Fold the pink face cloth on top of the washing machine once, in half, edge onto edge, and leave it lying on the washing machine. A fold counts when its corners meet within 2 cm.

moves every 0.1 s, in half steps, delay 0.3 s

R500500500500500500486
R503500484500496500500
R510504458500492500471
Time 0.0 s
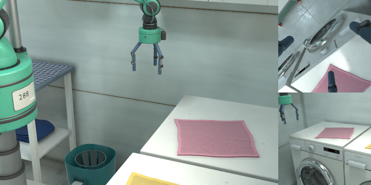C522 R513652694500600500540500592128e424488681

R517508430500488500500
R521512411500486500460
R523514402500486500462
R524514398500488500469
R524514398499488499500
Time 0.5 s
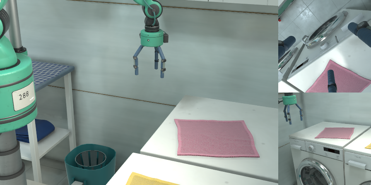C522 R516653683500600500533500594113e425489677

R523514400499486499483
R523516400499486499500
R526516399497488500483
R523518400497488500500
R523520400499486499483
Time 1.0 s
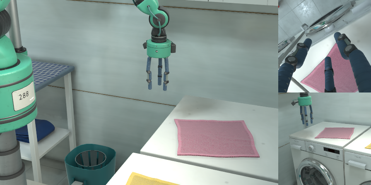C522 R522657656500600501521499598056e431493664

R521522401499486499500
R524522401497486500494
R524524401497486500500
R523524400499488499500
R522528404499488499500
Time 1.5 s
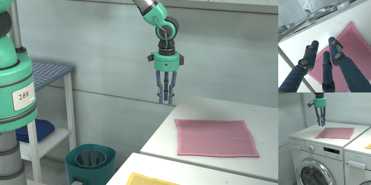C522 R528663629500600501508499600025e437500650

R523532405499486499500
R523536405499486499500
R522540407497488497500
R519546418497488497500
R516552431499486499500
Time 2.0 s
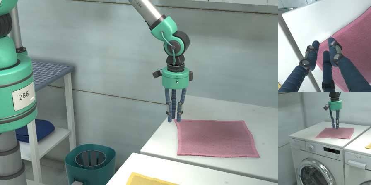C522 R534671602499600501496499600024e444510635

R511550451499486499500
R507546471499486499500
R505532488
R500514497497496500500
R500500500
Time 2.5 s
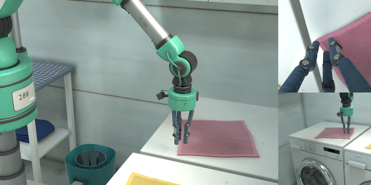C522 R539683584500600501483499599024e450524623

hold
hold
R500502500
R501506501
R503510500
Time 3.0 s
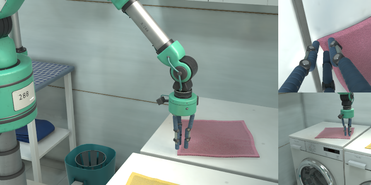C522 R539687583500600500480500598024e452528622

R503512500
R500510500
R500512500
R500510500
R500510500
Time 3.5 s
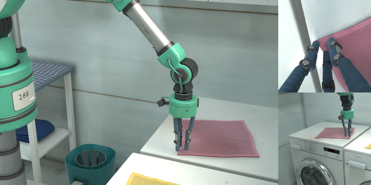C522 R539689583500600500480500598024e453529622

R500510500
R500510500
R500512500
R499512501
R499512501
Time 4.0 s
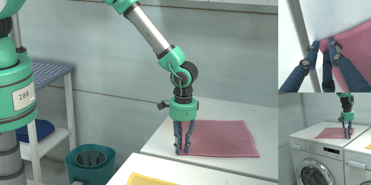C522 R539692583500600500480500598024e454531621

R500500500
hold
hold
hold
hold
